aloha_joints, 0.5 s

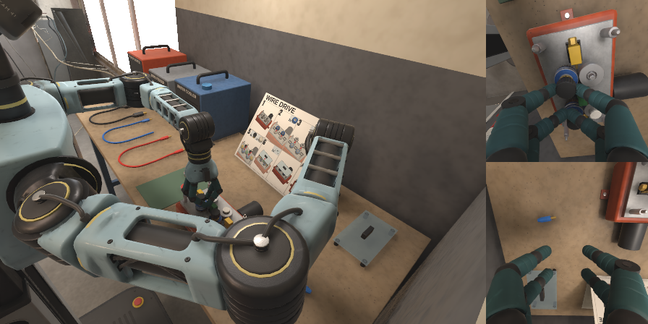R joints 106 64 -102 91 -83 92 114, 498 -364 1001, 0 1 -100, -3 100 1, 40, tips 19 -28 131, 19 28 131, -19 28 131, -19 -28 131. L joints 88 2 -90 94 -90 82 79, 362 -118 943, -3 -13 -99, 98 -21 0, 18, tips 19 16 131, 19 -18 131, -19 -4 127, -19 6 127. Torso joints 685. Base. Camera 92 -562 1456, 55 60 -58, 76 -65 6
[1.541, 0.041, -1.575, 1.633, -1.573, 1.430, 1.377, 0.17, 0.019, 0.016, 0.131, 0.019, -0.018, 0.131, -0.019, -0.004, 0.127, -0.019, 0.006, 0.127, 1.857, 1.120, -1.787, 1.585, -1.444, 1.609, 1.993, 0.36, 0.019, -0.028, 0.131, 0.019, 0.028, 0.131, -0.019, 0.028, 0.131, -0.019, -0.028, 0.131, 0.685, 0.000, 0.000, 0.000]

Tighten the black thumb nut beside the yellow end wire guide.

[1.531, 0.031, -1.563, 1.612, -1.528, 1.466, 0.883, 0.03, 0.019, -0.007, 0.120, 0.019, 0.014, 0.113, -0.019, 0.016, 0.114, -0.019, -0.014, 0.115, 1.857, 1.120, -1.787, 1.585, -1.444, 1.609, 1.993, 0.36, 0.019, -0.028, 0.131, 0.019, 0.029, 0.131, -0.019, 0.028, 0.131, -0.019, -0.028, 0.131, 0.685, 0.000, 0.000, 0.000]
